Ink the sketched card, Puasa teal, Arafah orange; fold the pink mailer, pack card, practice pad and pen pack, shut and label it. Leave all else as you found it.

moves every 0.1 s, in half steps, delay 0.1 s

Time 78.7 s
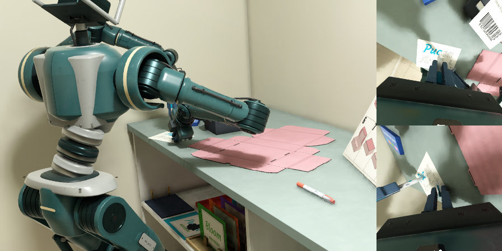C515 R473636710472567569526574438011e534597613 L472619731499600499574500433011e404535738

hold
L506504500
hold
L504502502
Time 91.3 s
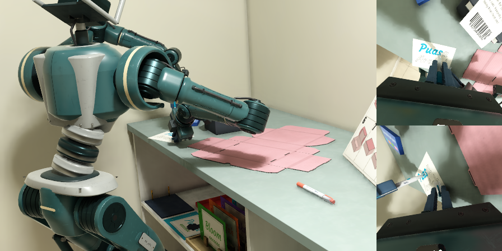C515 R473636710472567569526574438011e534597613 L476618728500600499574500433011e408535736

L521500491
L520502492e519500488
L517502495
L514500498
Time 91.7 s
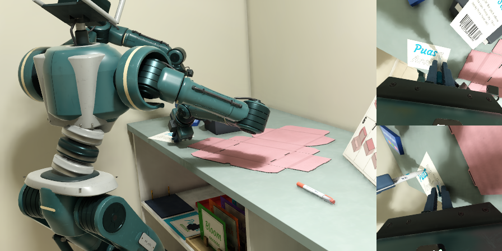C515 R473636710472567569526574438011e534597613 L480618726500600499574500432011e412536734

L511500497
L506502497
L501504499
hold
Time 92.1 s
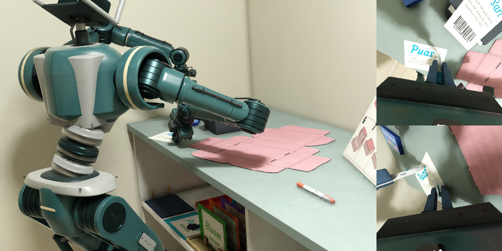C515 R473636710472567569526574438011e534597613 L482618726500600499574500433011e413536733

hold
hold
L500502503
L499504501
L500504500
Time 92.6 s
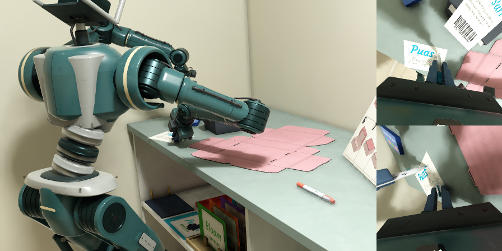C515 R473636710472567569526574438011e534597613 L482619726500600499574499433011e413536733

L500504500
L500504500
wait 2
L500504503
hold
L500504506
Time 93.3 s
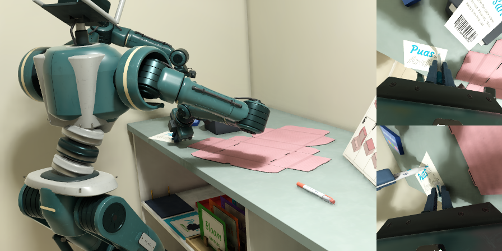C515 R473636710472567569526574438011e534597613 L482619726500600499574499433011e413537733

L498504507
hold
L497504506
L496504504
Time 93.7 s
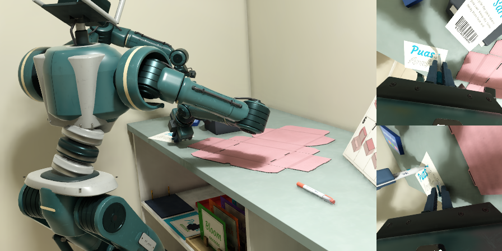C515 R473636710472567569526574438011e534597613 L482619726500600499574499433011e412537734

L496504504
L494504503
L494504503
L493504501
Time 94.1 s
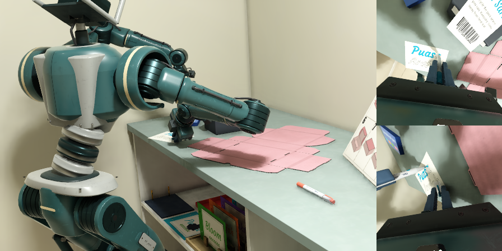C515 R473636710472567569526574438011e534597613 L481619727501600499574499433011e411537734

hold
L494504500
L494502500
L494504500
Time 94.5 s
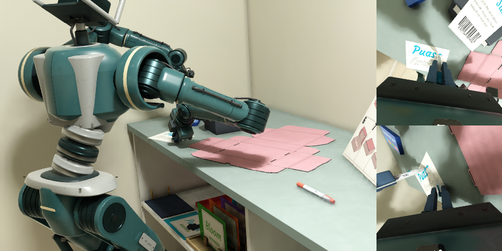C515 R473636710472567569526574438011e534597613 L480619727501600499574499433011e411536734

hold
L496504501
L494504500
L494502500
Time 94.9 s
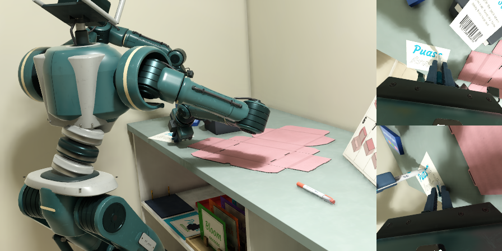C515 R473636710472567569526574438011e534597613 L479619727501600499574499433011e410536735

L494502500
L496502498
L494504497
hold
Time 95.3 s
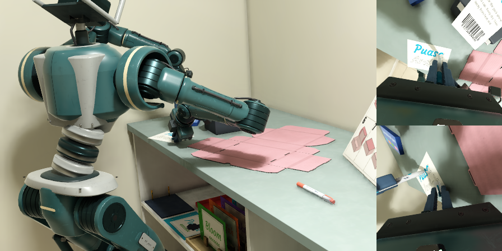C515 R473636710472567569526574438011e534597613 L479619727500600499574499433011e410536735

L497504497
L496504496
hold
L496502496
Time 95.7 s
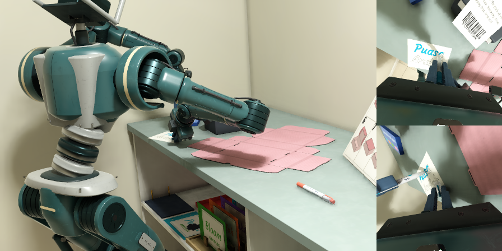C515 R473636710472567569526574438011e534597613 L478619726500600500574499433011e409535735

hold
L499502496
L499502496
L499502496
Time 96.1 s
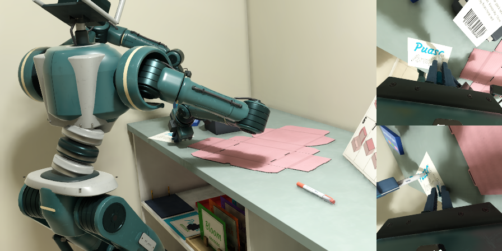C515 R473636710472567569526574438011e534597613 L477619725500600499574500433011e409535735

L502502496
L502502496
L504502496
L504502496
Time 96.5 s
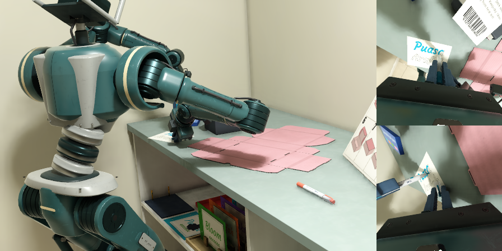C515 R473636710472567569526574438011e534597613 L477619725500600499574500433011e410535735

hold
L504502499
L506502497
hold
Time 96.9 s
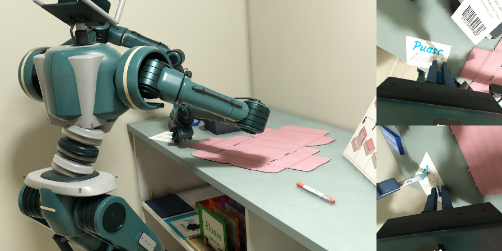C515 R473636710472567569526574438011e534597613 L478619724500600499574500433011e410535734

L503502500
L504502502
L506502500
L506502500
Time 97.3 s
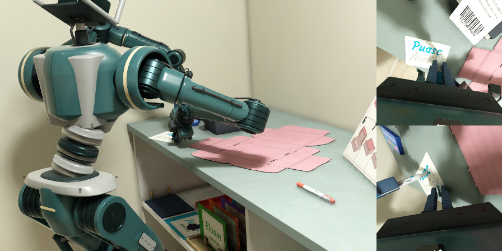C515 R473636710472567569526574438011e534597613 L479619724500600499574500433011e411536734

L504502502
L506502503
L506502503
L504502502
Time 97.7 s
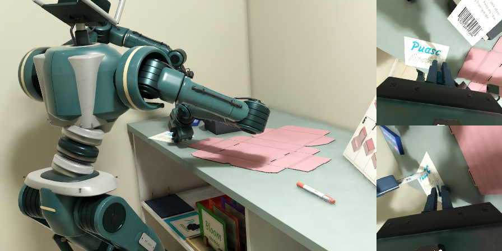C515 R473636710472567569526574438011e534597613 L480619724500600499574500433011e411536734

hold
hold
L501498501
L501496501
L506494503
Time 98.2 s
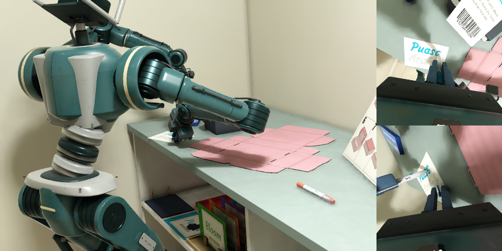C515 R473636710472567569526574438011e534597613 L480619724500600499574500433011e411536734

L510496504e506496494
L511498506
L510500507
L506502503
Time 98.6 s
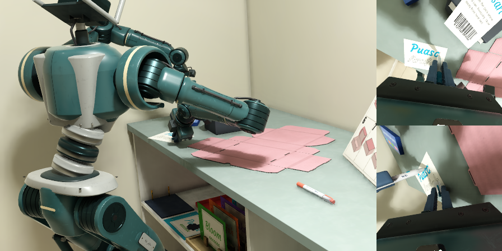C515 R473636710472567569526574438011e534597613 L482618725500600499574500433011e413536733

L501504501
hold
hold
hold
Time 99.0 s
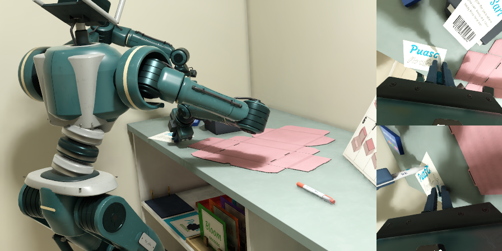C515 R473636710472567569526574438011e534597613 L482619725500600499574499433011e413536733

L501502501
L503504500
hold
L500504500
L500504500
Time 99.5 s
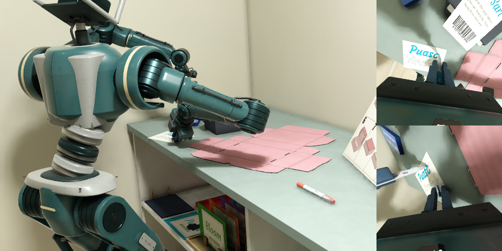C515 R473636710472567569526574438011e534597613 L483619725500600499574499433011e413537733

hold
L499504501
hold
L496504501
L494504500
L493504498
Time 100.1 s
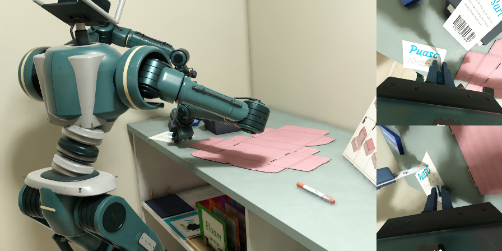C515 R473636710472567569526574438011e534597613 L482619725501600499574499433011e413537733

hold
L496504498
L494504500
L494504500
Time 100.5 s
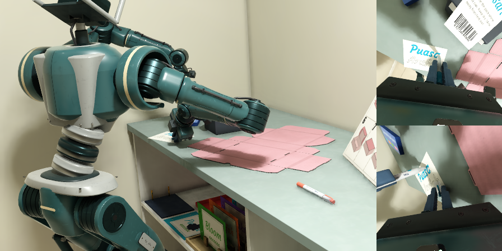C515 R473636710472567569526574438011e534597613 L482619725501600499574499433011e412536733

L494504500
L496504498
L496504498
L494504497
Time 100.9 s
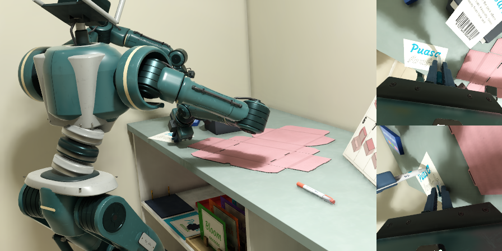C515 R473636710472567569526574438011e534597613 L481619725501600499574499433011e412536734

L494504497
L494504497
hold
L496504496
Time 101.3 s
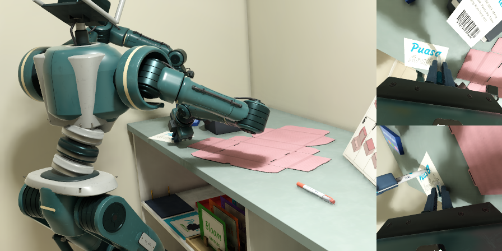C515 R473636710472567569526574438011e534597613 L480619724501600499574499433011e411536734

hold
L496504496
hold
L497504494
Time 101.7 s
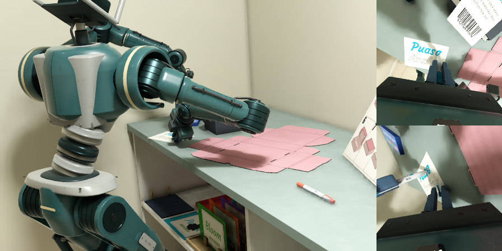C515 R473636710472567569526574438011e534597613 L480619724500600500574499433011e411535734

hold
L500504494
L503504494
hold
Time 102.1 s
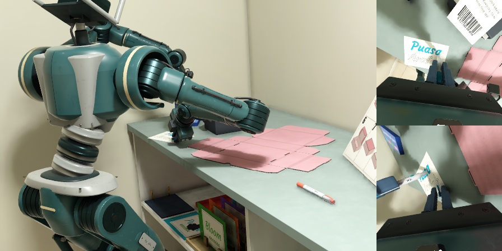C515 R473636710472567569526574438011e534597613 L479619723500600500574500433011e411535733

L504502496
hold
L503502500
L501500501
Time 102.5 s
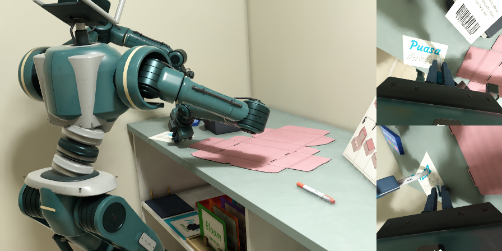C515 R473636710472567569526574438011e534597613 L480619723500600499574500433011e412535733

L501496501
L500494503
L497496506
L494498511
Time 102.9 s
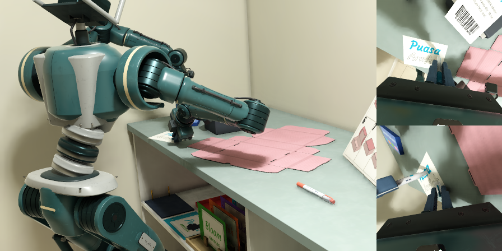C515 R473636710472567569526574438011e534597613 L480619723500600499574499433011e412535733

L494500517
L494500520
L492500521e490496504
L491500520e490496504
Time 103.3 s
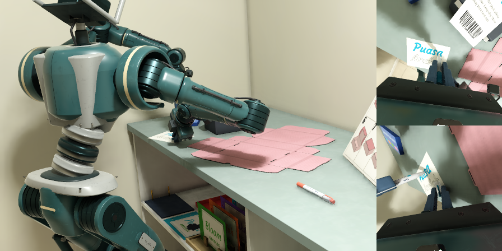C515 R473636710472567569526574438011e534597613 L478618727500600499574499433011e409535735

L492500518e490500504
L494500514e493500504
L496500510
L498502504
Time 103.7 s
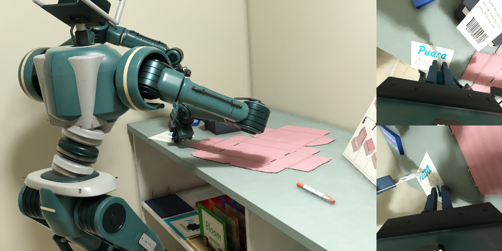C515 R473636710472567569526574438011e534597613 L477618730500600499574499433011e408535736

hold
L500502500
L500502500
hold
hold
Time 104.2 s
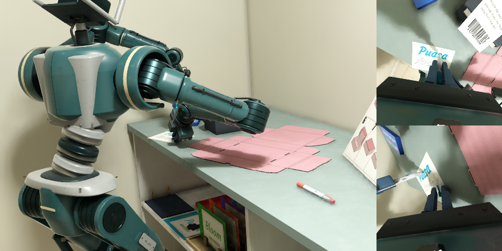C515 R473636710472567569526574438011e534597613 L477619730500600499574499433011e408535736

L500502500
L499504499
L500506497
L501506499
hold
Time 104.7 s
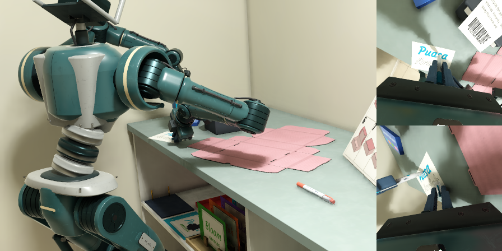C515 R473636710472567569526574438011e534597613 L477619730500600499574500433011e408535736

hold
L501504501
hold
L500504500
L499504499
L499504496
L499504496
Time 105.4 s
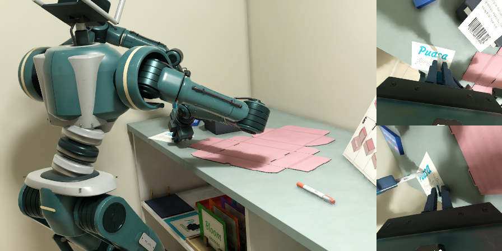C515 R473636710472567569526574438011e534597613 L477619730500600500574500433011e408535736

L499504493
L499504493
hold
L499504496
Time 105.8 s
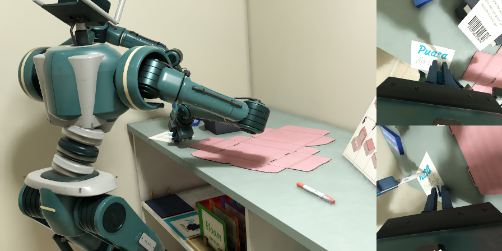C515 R473636710472567569526574438011e534597613 L476619729500600500574500433011e408535736

L497504494
L497504494
L497504494
hold
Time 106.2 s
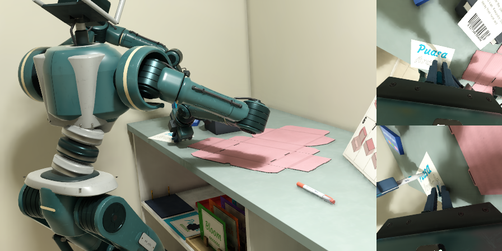C515 R473636710472567569526574438011e534597613 L476619728500600500574500433011e408535736

L499504496
L496504496
L496504496
L497504497
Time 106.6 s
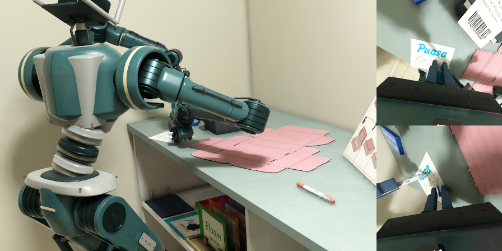C515 R473636710472567569526574438011e534597613 L476619727500600500574499433011e407535736

L497504497
hold
L499500499
L499496499
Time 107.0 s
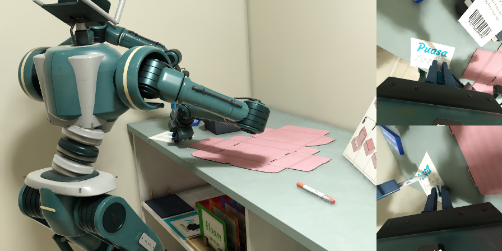C515 R473636710472567569526574438011e534597613 L475619727500600500574500433011e407534736

L500492500
L500490503
hold
hold
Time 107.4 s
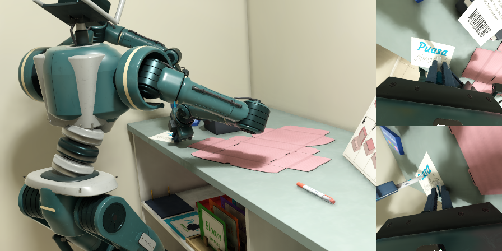C515 R473636710472567569526574438011e534597613 L475618727500600499574499433011e407534736

hold
L504490502
L508478506
L508474509
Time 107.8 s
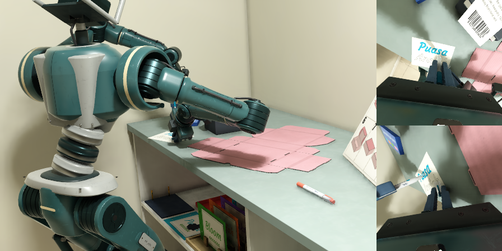C515 R473636710472567569526574438011e534597613 L476616727500600499574499433011e407533736

L507476507
L508474509e500488494
L508476509e502488493
L506486506
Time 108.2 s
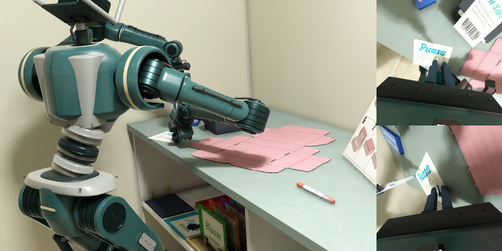C515 R473636710472567569526574438011e534597613 L477610729500600499574499433011e407531735

hold
hold
hold
R501498499500496497500 L497498500499500499500
R503486497502492496500 L494492500496500496500
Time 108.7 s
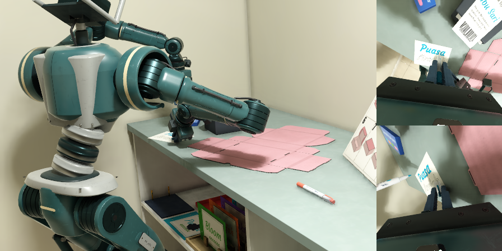C515 R473636710472567569526574438011e534597613 L478609730500600499574499433011e406531735

R503470494504488493500e513470499 L493486501495498491500
R503460494507484490500 L490482501495498491500
R506462497510480488500 L489482500493498493500
R506468500512478486500 L492482500492498491500
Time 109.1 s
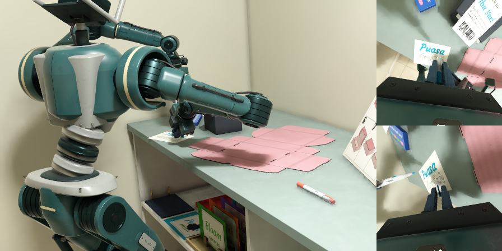C515 R474629709469566568537575445011e537590612 L476606730506600495574493433011e400530737

R503472500510476485500 L492482500492498491500
R503476500509476486500 L489482500492498491500
R506480500510476488500 L489482500495498491500
R506484500512476486500 L490482498495498491500
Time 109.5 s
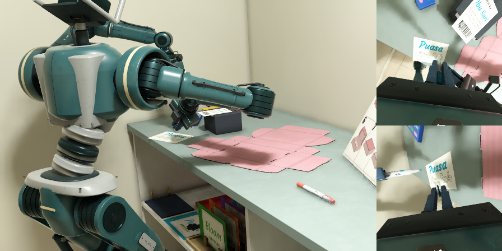C515 R475623709464564568554573459011e539584611 L474602730513599489575484435011e393529740

R506486500512478486500 L490482498492498491500
R506488500510478485500 L490482501492498491500
R504488502510476485500 L490482501492498491500
R504486502512476486500 L492480500493498490500
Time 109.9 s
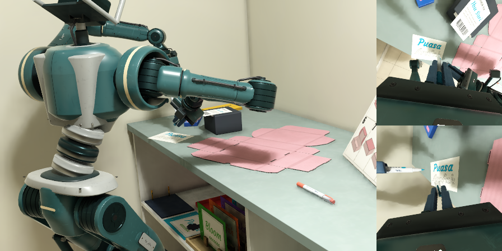C515 R476620709459563566568569476011e540580611 L471598729519597484574475438011e387530742

R506486500512476486500 L492480500495498491500e470496504
R506488500510476485500 L489482500493498493500e472496502
R506488500509478486500 L489482500492498491500
R503488500509478486500e504480502 L490482501492498491500
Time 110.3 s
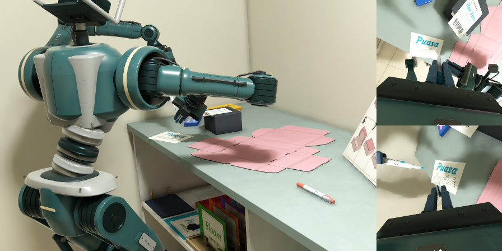C515 R477617710454562563578562495011e541576610 L469594729526594480573467440011e380530743

R504486502512476486500 L490480501492498491500
R506488500512476486500 L490480498495498491500
R506488500510476485500 L490482498495498491500
R506486500510476485500 L490482501492498491500
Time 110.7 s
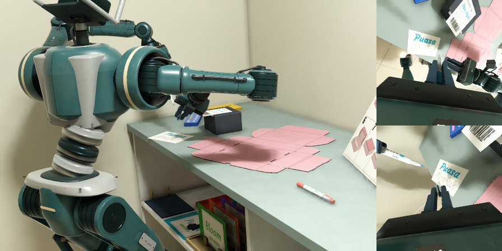C515 R478614710450562560583553514011e542573611 L467589729533591476572459443011e374531744

R504486502512476486500 L490482501492498491500
R504488502512476486500 L490482498493498490500
R506488500510476485500 L490482498493498490500
R504488502510478485500 L490482501492498491500
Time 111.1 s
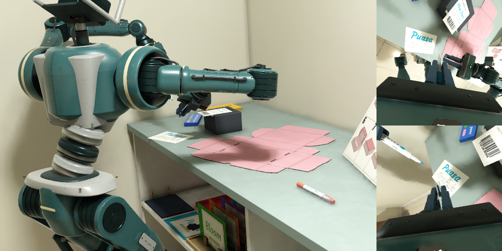C515 R479611710446563556584542534011e542573612 L465585729540587471569451447011e367533745

R504488502512478486500 L490482501493500493500
R506488500512476486500 L490482498493500493500
R507488499510476485500 L492484497492498491500
R506488500510478485500 L493486496493496490500
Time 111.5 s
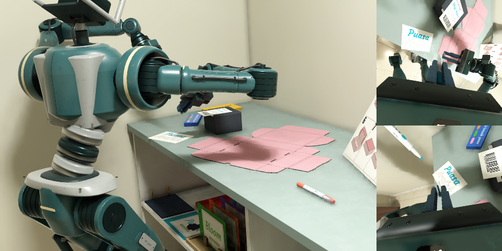C515 R480608710444565551581529552011e542572613 L463581729546583467566444451011e362535745

R506488500512476486500 L494488494493498490500
R504488499510476488500 L497488494493498490500
R506486500509478486500 L499492493493498493500e484504498
R504486502510478485500e501488513 L502496490493498493500e487504498
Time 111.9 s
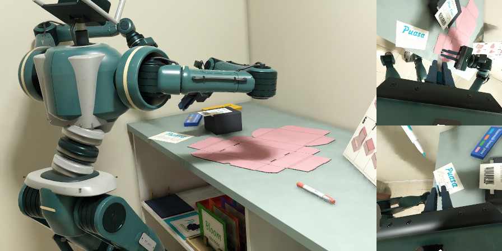C515 R481606710442567546572516567011e542572615 L462579728552577463563436455011e358537745

R498482504512476486500e500486517 L503502486493498490500e490510501
R494480506512478486500 L506506483493498490500
R487478510509482489500 L505508485493498493500
R486480511506486492500 L503508489496500496500
